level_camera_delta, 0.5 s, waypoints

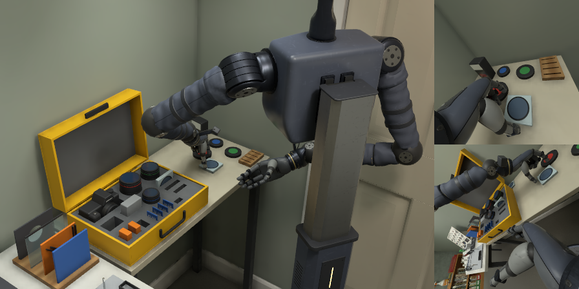R 150 1129 1604, -61 9 -78, -67 46 58, 96, tips 15 -12 123, 21 106 124, 4 106 125, -13 107 122, -28 104 102. L -7 1252 1911, 25 97 2, -10 5 -99, 55, tips 15 1 125, 16 -95 125, 6 -43 74, -10 -40 66, -21 -39 59. Base. Camera 1290, 1 53 85, 100 -3 0

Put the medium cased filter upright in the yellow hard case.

R500500500t500500500i500500500m500500500r500500500 L494500509498559510501t501500500i500500500m500500500r500500500l500500500 B500500500
